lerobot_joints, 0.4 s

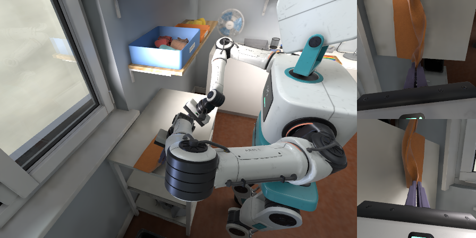R joints 96 21 -114 120 -139 74 29, 489 -34 911, 64 10 -76, 77 -13 63, 4. L joints 110 36 -126 115 -110 60 2, 491 174 898, 37 4 -93, -92 -11 -37, 3. Torso joints 376. Base. Camera 254 578 1545, 27 -70 -66, -94 -34 -2
{"right_j1.pos": 95.6, "right_j2.pos": 21.5, "right_j3.pos": -114.0, "right_j4.pos": 119.8, "right_j5.pos": -139.1, "right_j6.pos": 73.5, "right_j7.pos": 28.6, "right_grip.pos": 3, "left_j1.pos": 109.9, "left_j2.pos": 36.1, "left_j3.pos": -125.9, "left_j4.pos": 115.3, "left_j5.pos": -109.6, "left_j6.pos": 60.2, "left_j7.pos": 1.5, "left_grip.pos": 2, "t1.pos": 375.7, "forward.pos": 0.0, "left.pos": 0.0, "turn_left.pos": 0.0}

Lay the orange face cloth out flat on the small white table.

{"right_j1.pos": 89.1, "right_j2.pos": 19.0, "right_j3.pos": -117.9, "right_j4.pos": 123.4, "right_j5.pos": -145.7, "right_j6.pos": 77.6, "right_j7.pos": 35.3, "right_grip.pos": 0, "left_j1.pos": 101.7, "left_j2.pos": 37.5, "left_j3.pos": -127.2, "left_j4.pos": 123.2, "left_j5.pos": -123.8, "left_j6.pos": 63.0, "left_j7.pos": 13.6, "left_grip.pos": 0, "t1.pos": 375.7, "forward.pos": 0.0, "left.pos": 0.0, "turn_left.pos": 0.0}
